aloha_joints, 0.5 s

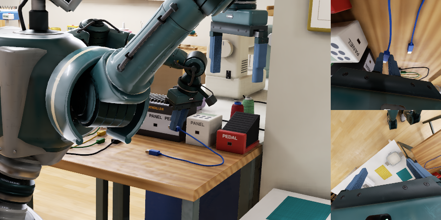R joints -7 132 38 113 -42 94 -138, 323 -262 333, 0 0 -100, 0 100 0, 110. L joints 101 25 -113 71 -88 91 -41, 558 231 78, -3 34 -94, -100 -9 0, 15. Torso joints 380. Base. Camera -414 -1045 501, 57 79 -23, 81 -58 3
[1.754, 0.434, -1.967, 1.238, -1.537, 1.593, -0.720, 0.13, -0.125, 2.301, 0.655, 1.976, -0.725, 1.633, -2.409, 1.00, 0.380, 0.000, 0.000, 0.000]

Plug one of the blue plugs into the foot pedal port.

[1.744, 0.294, -1.931, 1.159, -1.617, 1.490, -1.179, 0.00, -0.124, 2.301, 0.655, 1.976, -0.725, 1.633, -2.409, 1.00, 0.380, 0.000, 0.000, 0.000]
